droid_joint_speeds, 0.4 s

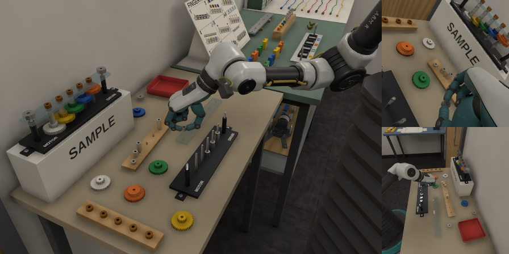R joints -6 26 109 12 -66 23, 426 -365 89, 2 -1 -100, 98 -22 2, 3, tips 18 34 106, 19 58 108, 6 45 64, -10 41 58, -21 41 52. Torso joints 441. Base. Camera 605 302 608, -23 -77 -59, -96 28 0

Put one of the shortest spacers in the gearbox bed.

[-0.14, -0.29, 0.23, -0.27, -0.11, -0.05, 1.00, 0.000, 0.000, 0.000, 0.000, 0.000, 0.000, 0.000, 0.000, 0.000, 0.000, 0.000, 0.000, 0.000, 0.000, 0.000, 0.000, 0.000, 0.000, 0.000]
